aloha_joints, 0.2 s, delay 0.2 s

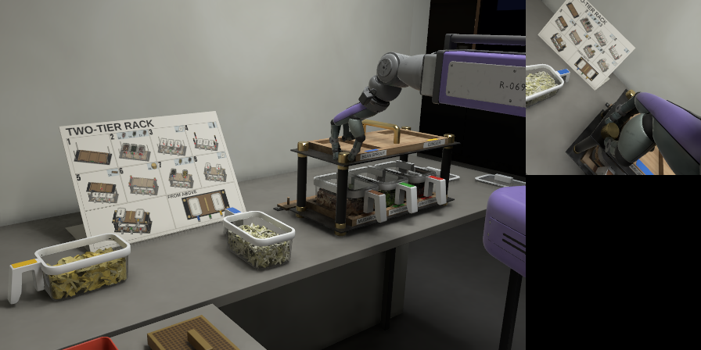R joints -18 91 20 10 -55 -17, 613 232 1000, 0 0 -100, 85 53 0, 18, tips 12 33 120, 26 65 123, 6 67 124, -8 29 72, -17 31 62. Torso joints 692. Base. Camera -477 664 1274, 94 -20 -27, -21 -98 0
[-0.321, 1.588, 0.020, 0.177, -0.958, -0.289, 0.19, 0.012, 0.033, 0.120, 0.026, 0.065, 0.123, 0.006, 0.067, 0.124, -0.008, 0.029, 0.072, -0.017, 0.031, 0.062, 0.692, 0.000, 0.000, 0.000]

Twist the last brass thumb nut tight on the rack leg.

[-0.442, 1.590, 0.014, -0.282, -0.994, 0.469, 0.01, 0.021, 0.059, 0.108, 0.021, 0.045, 0.117, 0.005, 0.044, 0.113, -0.008, 0.028, 0.066, -0.016, 0.031, 0.057, 0.692, 0.000, 0.000, 0.000]
